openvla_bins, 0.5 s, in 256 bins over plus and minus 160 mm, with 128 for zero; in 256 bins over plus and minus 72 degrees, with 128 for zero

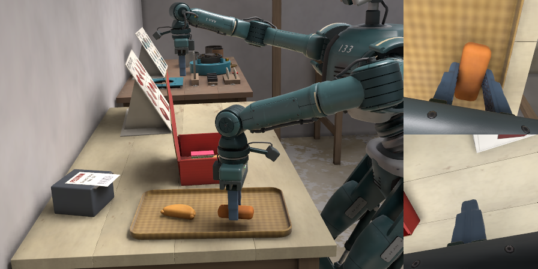R -67 -218 1754, 4 96 29, -3 -29 96, 0. L 75 171 1118, 4 96 29, -21 29 -93, 33. Base. Camera 538, -4 -95 -30

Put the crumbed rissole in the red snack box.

128 128 128 128 128 128 0 127 106 121 128 128 128 74 128 128 128
